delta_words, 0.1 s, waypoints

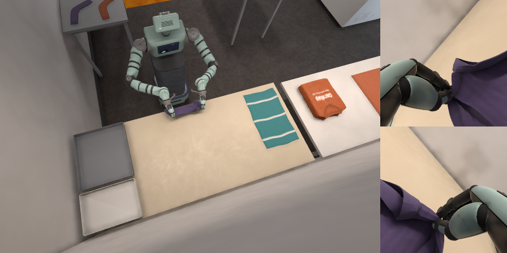R -103 1355 583, 11 95 -28, 34 -31 -89, 0, tips 16 37 103, 19 48 106, 5 43 104. L 137 1355 657, 7 95 -30, -22 31 92, 0, tips 16 -43 102, 19 -52 107, 6 -41 103. Base. Camera 1430, 2 94 34, 100 -3 0

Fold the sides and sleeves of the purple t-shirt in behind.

R near 1t502528482i497476487m498492495 L right 1 down 1 tipaway 0t501477484i498529485m498507495 B554500499
